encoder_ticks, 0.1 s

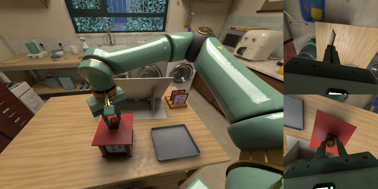R joints 122 26 -102 110 -103 98 -134, 440 -74 189, -1 0 -100, -8 100 0, 34. L joints 109 44 -74 63 143 -145 -44, 596 383 268, 1 0 -100, 87 -50 1, 3. Torso joints 253. Base. Head -31 38. Camera 177 -44 500, 68 -40 -62, -51 -86 0
3439,2342,892,3298,878,3165,524,34,3289,2552,1210,2762,3672,396,1549,3,253,0,0,2048,1697,2481

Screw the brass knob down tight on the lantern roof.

3439,2340,890,3296,880,3164,497,34,3289,2552,1210,2762,3672,396,1549,0,253,0,0,2048,1697,2481
